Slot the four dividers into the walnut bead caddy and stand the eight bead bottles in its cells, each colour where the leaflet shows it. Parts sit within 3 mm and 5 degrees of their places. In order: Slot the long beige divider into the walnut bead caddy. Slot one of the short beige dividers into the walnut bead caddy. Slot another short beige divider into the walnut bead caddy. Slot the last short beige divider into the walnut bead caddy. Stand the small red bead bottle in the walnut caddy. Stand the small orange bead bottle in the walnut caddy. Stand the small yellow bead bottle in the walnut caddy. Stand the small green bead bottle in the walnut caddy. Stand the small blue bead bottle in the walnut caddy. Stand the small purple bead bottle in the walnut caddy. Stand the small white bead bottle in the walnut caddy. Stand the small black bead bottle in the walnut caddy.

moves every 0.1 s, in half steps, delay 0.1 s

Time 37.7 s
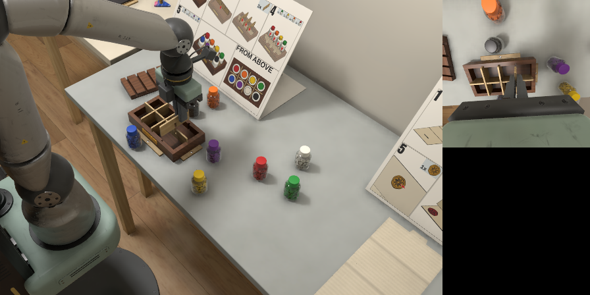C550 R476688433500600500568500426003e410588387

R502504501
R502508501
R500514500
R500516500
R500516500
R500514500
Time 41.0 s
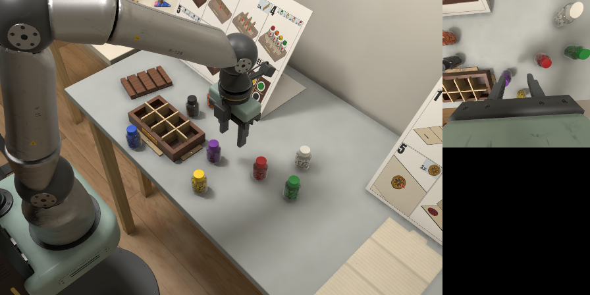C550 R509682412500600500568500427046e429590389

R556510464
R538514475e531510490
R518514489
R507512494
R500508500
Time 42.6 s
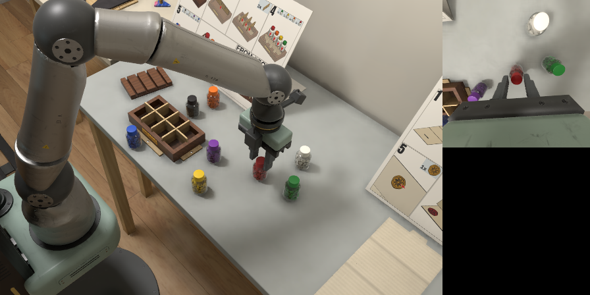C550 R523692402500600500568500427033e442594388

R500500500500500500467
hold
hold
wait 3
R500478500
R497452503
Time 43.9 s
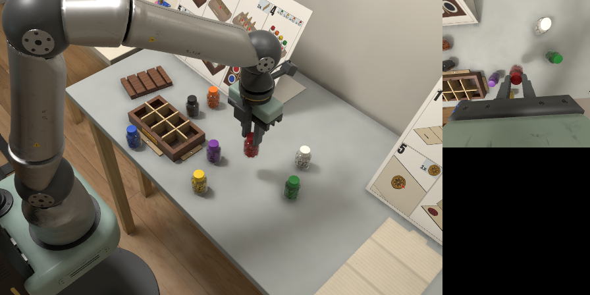C550 R515676409500600500568500426023e431591388

R413498566
R415500567
R415500567
R413500566
R413500566
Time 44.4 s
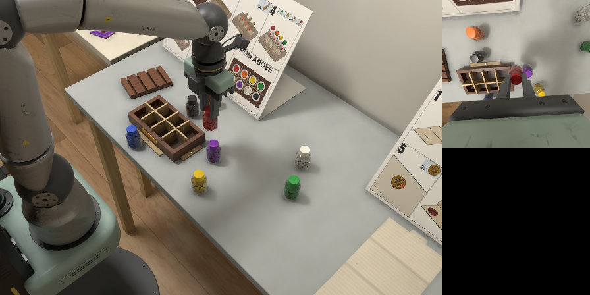C550 R491675427500600500568500426023e414588388

R415498567
R415500567
R418504564
R425508558
R443514542
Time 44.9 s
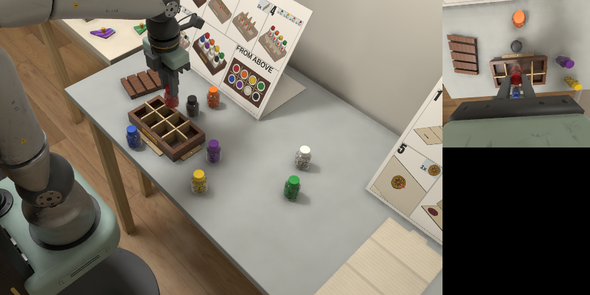C550 R467675446500600500568500426023e405588386

R463518527
R483520514
R496516505
R500508500
R501502498
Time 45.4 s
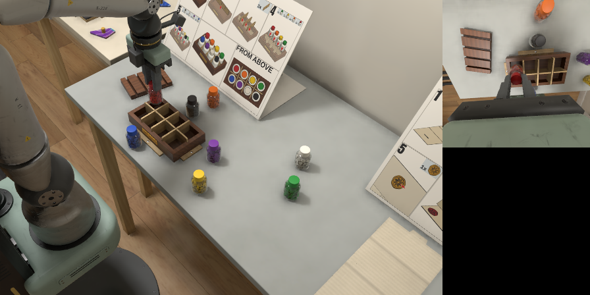C550 R458680453500600500568500427023e405588387

hold
hold
R500504500
R500508500
R502512501
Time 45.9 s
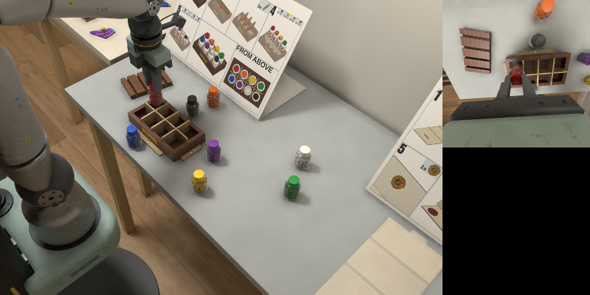C550 R458680452500600500568500426023e406588387

R502516501
R500522500
R498526499
R500526500
R500522500
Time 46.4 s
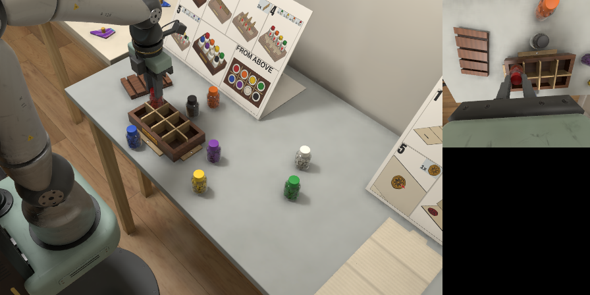C550 R458686452500600500568500427023e408588388

R500516500
R500510500
R500504500
hold
hold
R500502500500500500515
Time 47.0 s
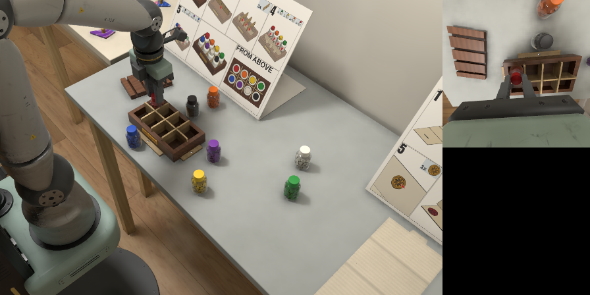C550 R458689452500600500568500427023e410588389

R500502500500500500510
hold
hold
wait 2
R502476501
R510456502500500500505
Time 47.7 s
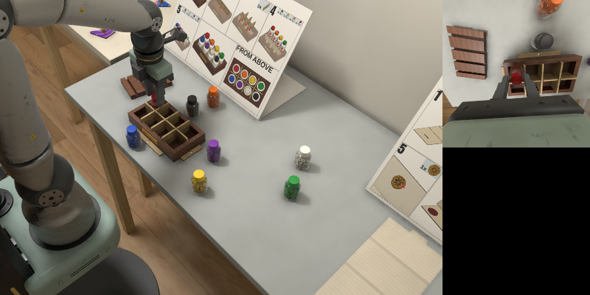C550 R458690452500600500568500427033e410588389

R542456510
R579468520500500500506
R598484525
R602496527500500500503
R600504526
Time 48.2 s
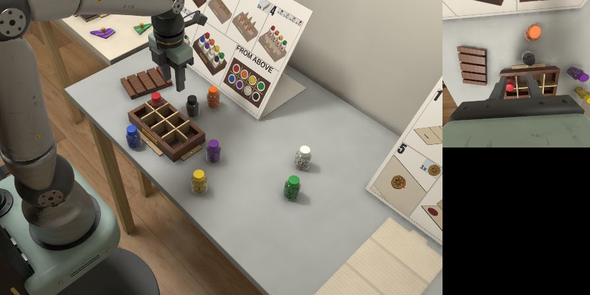C550 R473680456500600500568500427042e418589393

R592510524e580520528
R567520517e563518520
R540526509
R517522506
R505516502
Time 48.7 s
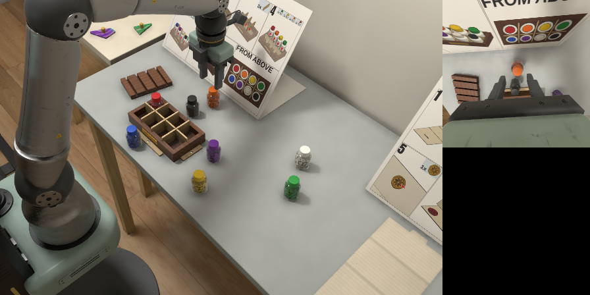C550 R494684461499600500568500427045e437593400

R500510500
hold
hold
hold
R498508499
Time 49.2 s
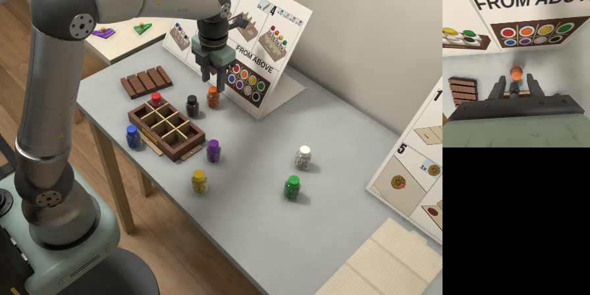C550 R495687462500600500568500427045e438594400

R498516499500500500496
R500520500
R500522500500500500488
R500518500
R500510500
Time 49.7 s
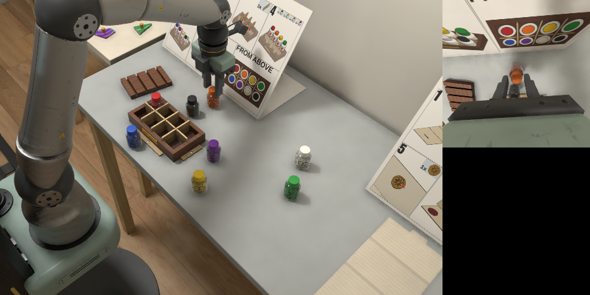C550 R495691462500600500568500427033e439594401

hold
hold
R500500500500500500467
hold
hold
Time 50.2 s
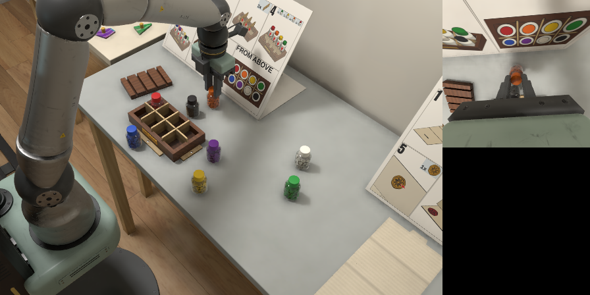C550 R495692461500600500568500427023e440595401

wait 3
R500482500
R500460500
R496434498
R488422492
R460440477
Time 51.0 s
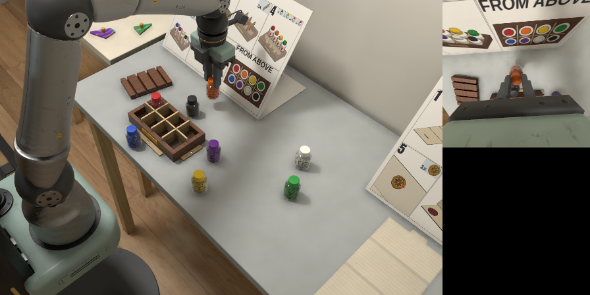C550 R494681461500600500568500427023e436593400

R432468462
R417486451
R417496451
R423504456
R434510461
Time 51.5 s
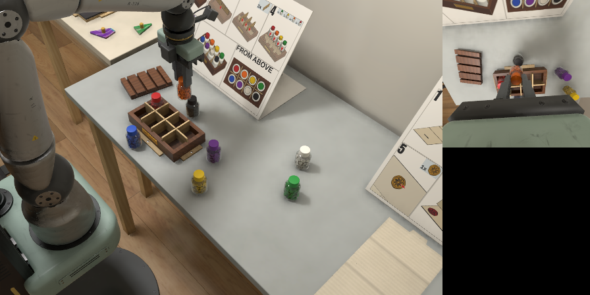C550 R475675450500600500568500427023e415588391

R453516472
R470520484
R488518492
R496514498
R500508500
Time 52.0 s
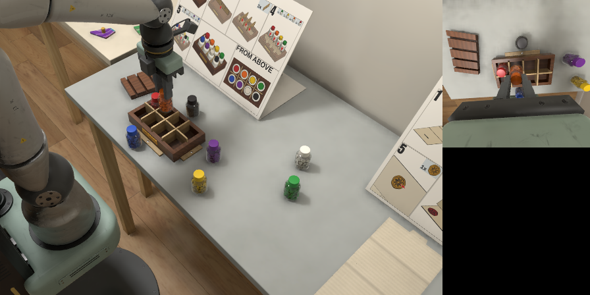C550 R466679445500600500568500427023e404588386

R500502500
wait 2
R500504500
R502508501
R502512501
R500516500
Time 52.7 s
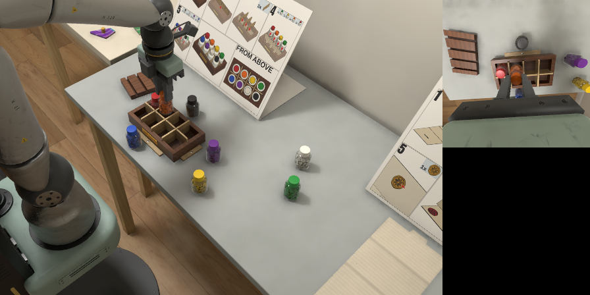C550 R466681445500600500568500427023e405588387

R498522499
R500526500
R500526500
R500522500
R500516500
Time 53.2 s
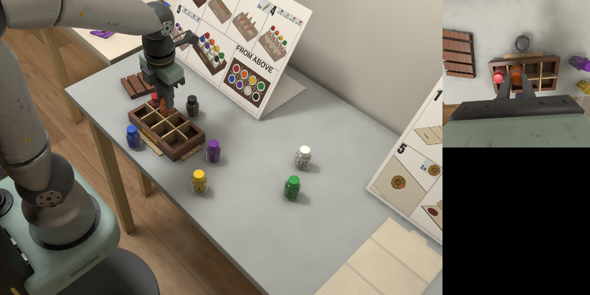C550 R466687445500600500568500427023e408588388

R500510500
hold
hold
R500502500500500500515
R500502500500500500510
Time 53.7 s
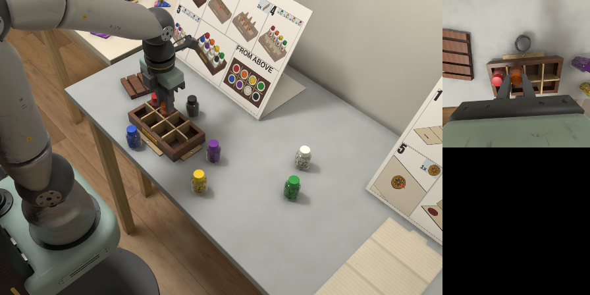C550 R466689445500600500568500427023e409588388

hold
hold
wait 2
R501478498
R503460493500500500503
R516456465
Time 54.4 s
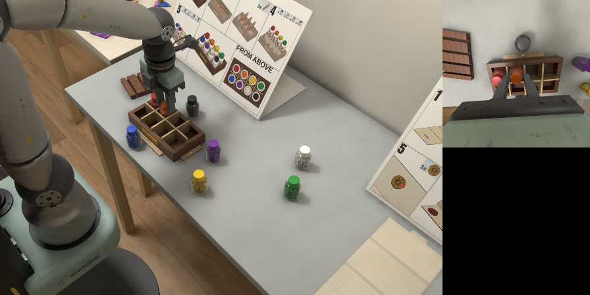C550 R466688445500600500568500427033e409588388

R530464434500500500505
R537478414
R540494408
R540500406
R541500405498500499505
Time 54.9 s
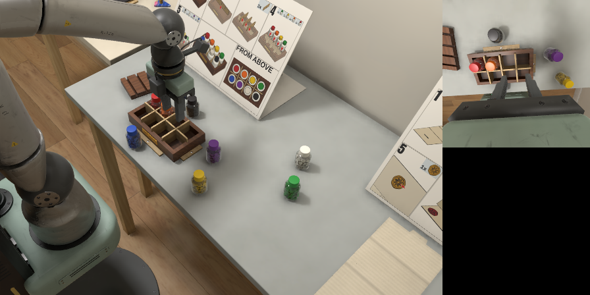C550 R473680427500600501568501427039e401588384

R540500406
R540502408
R538506412
R534512421
R525520445
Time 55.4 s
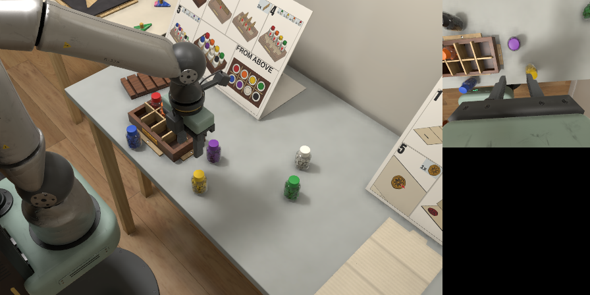C550 R484681401500600500568500427044e402588383

R514524469500500500505
R506522487
R502516496498502499496
hold
R499502502500500500500
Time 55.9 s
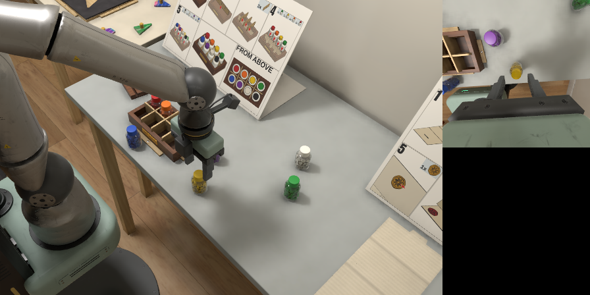C550 R488686393500600500568500426045e407588383

hold
hold
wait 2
R500508500
R500516500500500500496
R500522500
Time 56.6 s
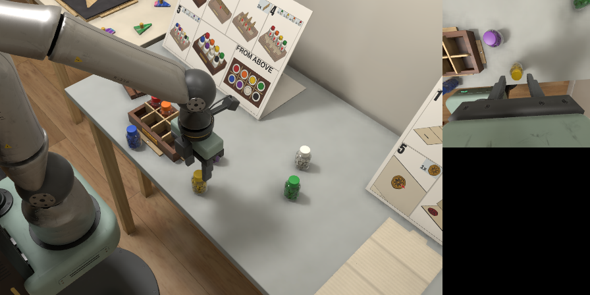C550 R488688393500600500568500426044e407588383

R500522500500500500491
R500516500
R500510500
hold
hold
